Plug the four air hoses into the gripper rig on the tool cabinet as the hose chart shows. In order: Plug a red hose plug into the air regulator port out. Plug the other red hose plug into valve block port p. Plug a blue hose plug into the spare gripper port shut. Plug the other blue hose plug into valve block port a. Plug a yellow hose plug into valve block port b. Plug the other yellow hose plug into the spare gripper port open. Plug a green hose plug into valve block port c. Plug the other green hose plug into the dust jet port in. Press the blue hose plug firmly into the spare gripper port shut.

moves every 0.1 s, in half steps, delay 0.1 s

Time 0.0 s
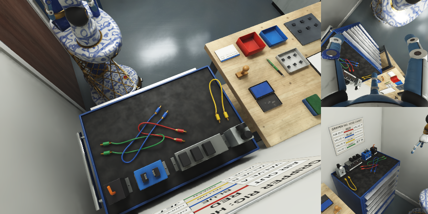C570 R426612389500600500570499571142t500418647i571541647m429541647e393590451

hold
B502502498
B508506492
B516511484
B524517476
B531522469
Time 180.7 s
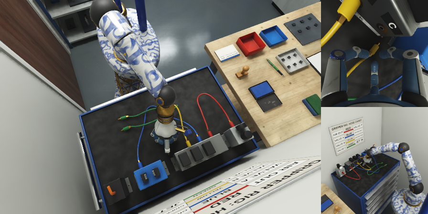C570 R508693278504586449417474451026t500479632i518510633m482510633e458608368

R501520498
hold
hold
R500504500
hold
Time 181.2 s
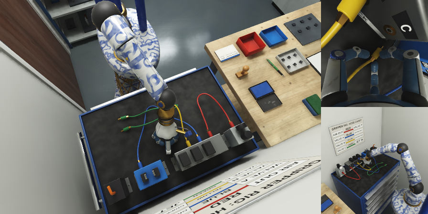C570 R509696278505586448417474450026t500479632i518511632m482510633e459609368

Rt500500501m499500500
hold
hold
Rt500502500m502499499
R498506499t500505500m504497500
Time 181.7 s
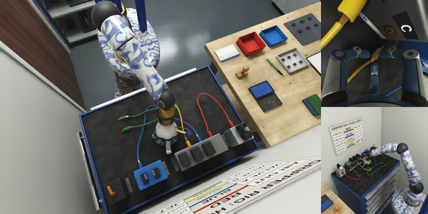C570 R509696278505586449417475450026t500480632i519511632m482511633e459609368

hold
Rt500504500m504498500
Rt500504500m505498500
Rt500501500m505498500
Rt500498500m504497500
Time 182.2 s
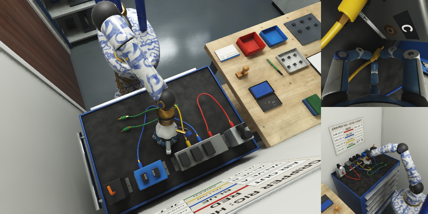C570 R509696278505586448417475450018t500486632i519511633m488507633e459609368

Ri500499500m504497500
Rt500502499i497498498m502498498
Rt500504499i495498498m503499497
hold
Ri495498498
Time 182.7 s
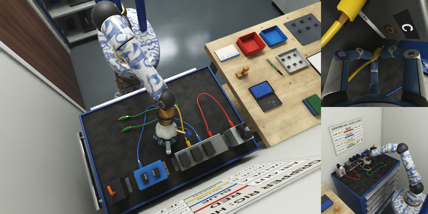C570 R509696278505585448417474450016t500485632i519511632m490505632e459609368

R500506500i495497498m503498498
hold
R498506499
hold
hold
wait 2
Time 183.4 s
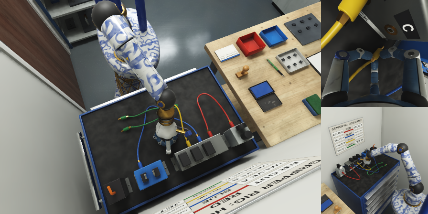C570 R509696278505585448417474450015t500486632i519511631m491506632e459609368

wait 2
R498500499
R500494500e492502498
R498486504
R496482507t500502498i497499499
R499480511t500504498i498499500m504497498
